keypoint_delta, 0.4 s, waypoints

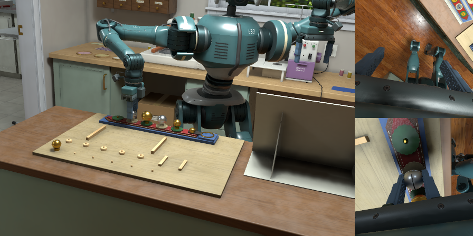R -143 521 1391, 0 100 0, 32 0 95, 32. L 512 260 1380, 0 100 0, -97 0 -23, 110. Base. Camera 581, 2 35 94, 100 -6 0

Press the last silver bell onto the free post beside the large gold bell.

R500496500510500530490499470 L500500500 B500500500
